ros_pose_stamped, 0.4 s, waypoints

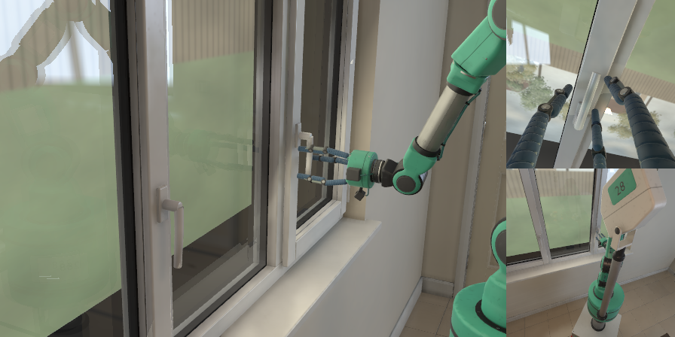R 318 -575 1297, 71 -71 0, 35 35 -87, 75. Camera 1000 962 1752, -31 -91 -28, -95 32 2
pose: {position: {x: 0.3183, y: -0.5748, z: 1.2972}, orientation: {x: -0.093, y: 0.700, z: -0.561, w: 0.431}}
gripper: {position: 0.0753}

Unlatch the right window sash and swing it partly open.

pose: {position: {x: 0.3180, y: -0.5742, z: 1.2971}, orientation: {x: -0.093, y: 0.700, z: -0.561, w: 0.431}}
gripper: {position: 0.0000}
